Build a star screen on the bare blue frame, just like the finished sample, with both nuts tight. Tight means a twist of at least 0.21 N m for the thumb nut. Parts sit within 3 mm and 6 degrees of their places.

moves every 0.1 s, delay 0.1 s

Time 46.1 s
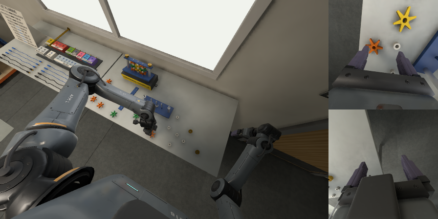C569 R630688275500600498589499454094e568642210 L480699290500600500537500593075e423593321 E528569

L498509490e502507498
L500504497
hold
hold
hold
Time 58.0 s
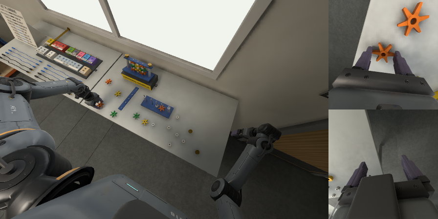C569 R630688275500600498589499454094e567642210 L370707345500600500521500598057e373579299 E528569

L519470500500501500500
L529468500500503500500
L537469501500503500500
L543473501499503500500
L546477501499504500500
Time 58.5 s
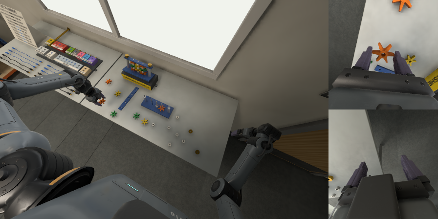C569 R630688275500600498589499454094e568642210 L384691345500600501525499597057e367572293 E528569

L548481501500504500500
L549484500500503499500
L551486500499503499500
L552487500500503500500
L551489501500504500500
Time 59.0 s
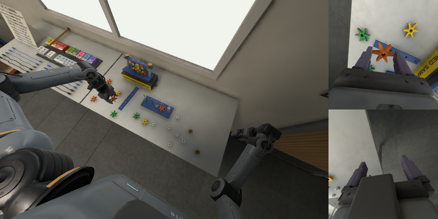C569 R630688275500600498589499454094e568642210 L412681345500600500531499595057e370571298 E528569

L550491502500504500500e523498523
L550492502500503500500
L551492501500503500500
L551493499499504500500
L552493499499504500500
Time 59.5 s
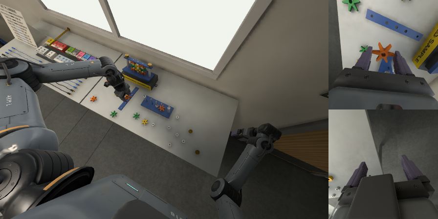C569 R630688275500600498589499454094e568642210 L440676346500600501538499593057e384571310 E528569

L552495500500503500500
L551498500500503500500
L551501500500503500500
L550505501500503499500e544503516
L541510501500503499500e537505511
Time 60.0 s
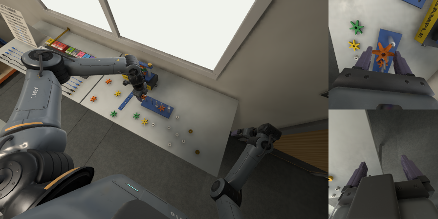C569 R630688275500600498589499454094e568642210 L468675345500600500543500590057e404573321 E528569

L530512502501503500500
L516512500
L506509500
hold
L500501500
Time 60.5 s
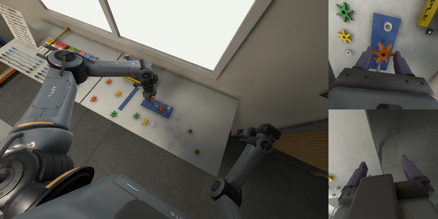C569 R630688275500600498589499454094e567642210 L479681346500600501546499589057e418577324 E528569

hold
hold
hold
L500502500
L499504500499500500500
L499504500
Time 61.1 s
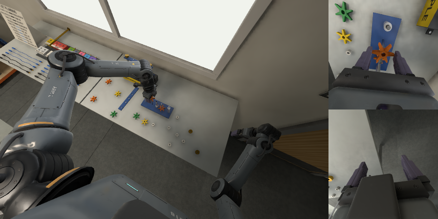C569 R630688275500600498589499454094e567642210 L479682346500600501546499589057e418577324 E528569

L500504500
L500504500
L500504500
hold
hold
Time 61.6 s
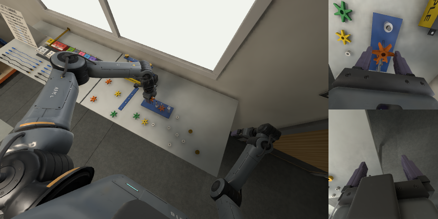C569 R630688275500600498589499454094e567642210 L479684346500600500546500589057e419578324 E528569

hold
L500509500
L500519500
L500527500
L500531500
L500531499
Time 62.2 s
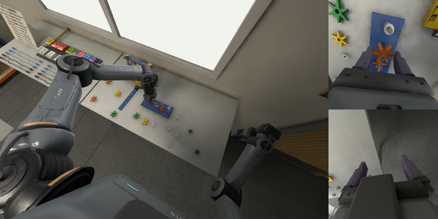C569 R630688275500600498589499454094e568642210 L479693346500600500546500589057e422584323 E528569

L500528499501500499500
L500521499
L499513499500500500514
L499506500500500500513
hold
